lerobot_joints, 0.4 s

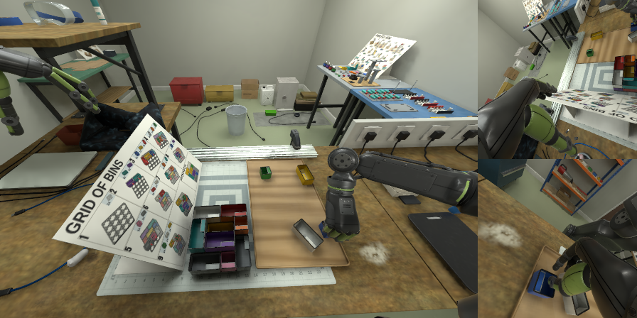R joints 82 65 -95 115 112 -102 -124, 285 -293 59, 0 0 -100, -100 7 0, 4, tips 15 33 125, 16 60 126, 6 44 74, -10 40 66, -21 39 59. L joints 95 68 -43 96 108 -104 -8, 397 336 387, 0 0 -100, -69 72 0, 96, tips 15 12 123, 21 -106 124, 4 -106 125, -13 -107 122, -28 -104 102. Torso joints 469. Base. Camera 105 -3 542, 72 -3 -69, -4 -100 0
{"right_j1.pos": 82.4, "right_j2.pos": 64.7, "right_j3.pos": -95.1, "right_j4.pos": 114.8, "right_j5.pos": 112.3, "right_j6.pos": -102.1, "right_j7.pos": -124.3, "right_grip.pos": 4, "right_thumb_x.pos": 14.7, "right_thumb_y.pos": 33.0, "right_thumb_z.pos": 124.8, "right_index_x.pos": 15.8, "right_index_y.pos": 60.3, "right_index_z.pos": 125.9, "right_middle_x.pos": 6.1, "right_middle_y.pos": 43.7, "right_middle_z.pos": 73.8, "right_ring_x.pos": -9.6, "right_ring_y.pos": 39.9, "right_ring_z.pos": 65.7, "right_little_x.pos": -21.3, "right_little_y.pos": 38.8, "right_little_z.pos": 59.4, "left_j1.pos": 95.3, "left_j2.pos": 67.6, "left_j3.pos": -43.4, "left_j4.pos": 95.9, "left_j5.pos": 107.9, "left_j6.pos": -104.3, "left_j7.pos": -7.7, "left_grip.pos": 100, "left_thumb_x.pos": 15.1, "left_thumb_y.pos": 12.0, "left_thumb_z.pos": 123.1, "left_index_x.pos": 21.1, "left_index_y.pos": -105.7, "left_index_z.pos": 124.2, "left_middle_x.pos": 4.0, "left_middle_y.pos": -106.2, "left_middle_z.pos": 125.3, "left_ring_x.pos": -12.5, "left_ring_y.pos": -106.9, "left_ring_z.pos": 121.5, "left_little_x.pos": -28.1, "left_little_y.pos": -104.4, "left_little_z.pos": 102.2, "t1.pos": 469.2, "forward.pos": 0.0, "left.pos": 0.0, "turn_left.pos": 0.0}

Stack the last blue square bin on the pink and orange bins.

{"right_j1.pos": 80.5, "right_j2.pos": 64.2, "right_j3.pos": -95.7, "right_j4.pos": 114.4, "right_j5.pos": 110.5, "right_j6.pos": -100.4, "right_j7.pos": -124.9, "right_grip.pos": 4, "right_thumb_x.pos": 14.7, "right_thumb_y.pos": 33.1, "right_thumb_z.pos": 124.8, "right_index_x.pos": 15.7, "right_index_y.pos": 60.2, "right_index_z.pos": 125.9, "right_middle_x.pos": 6.0, "right_middle_y.pos": 43.7, "right_middle_z.pos": 74.0, "right_ring_x.pos": -9.6, "right_ring_y.pos": 39.8, "right_ring_z.pos": 65.7, "right_little_x.pos": -20.6, "right_little_y.pos": 38.7, "right_little_z.pos": 58.9, "left_j1.pos": 95.4, "left_j2.pos": 67.6, "left_j3.pos": -43.3, "left_j4.pos": 95.8, "left_j5.pos": 108.0, "left_j6.pos": -104.4, "left_j7.pos": -7.7, "left_grip.pos": 100, "left_thumb_x.pos": 15.0, "left_thumb_y.pos": 11.9, "left_thumb_z.pos": 123.1, "left_index_x.pos": 21.1, "left_index_y.pos": -105.6, "left_index_z.pos": 124.2, "left_middle_x.pos": 4.0, "left_middle_y.pos": -106.2, "left_middle_z.pos": 125.3, "left_ring_x.pos": -12.6, "left_ring_y.pos": -106.9, "left_ring_z.pos": 121.5, "left_little_x.pos": -28.2, "left_little_y.pos": -104.4, "left_little_z.pos": 102.2, "t1.pos": 468.7, "forward.pos": 0.0, "left.pos": 0.0, "turn_left.pos": 0.0}
